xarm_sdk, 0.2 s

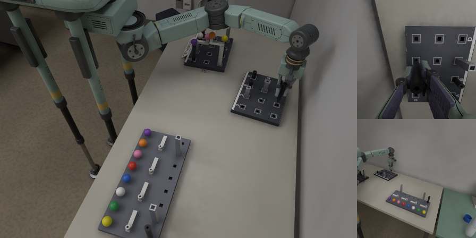R 837 29 105, 0 -1 -100, -99 12 0, 16. Base. Camera 667 -814 876, -19 60 -78, 96 28 -1
arm.set_servo_cartesian([836.6, 29.0, 105.0, 179.8, -0.3, -96.8])
arm.set_gripper_position(112)
base.move(0.0, 0.0, 0.0)

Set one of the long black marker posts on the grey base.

arm.set_servo_cartesian([837.5, 29.3, 92.0, 180.2, -0.1, -96.8])
arm.set_gripper_position(1)
base.move(0.0, -0.1, 0.0)
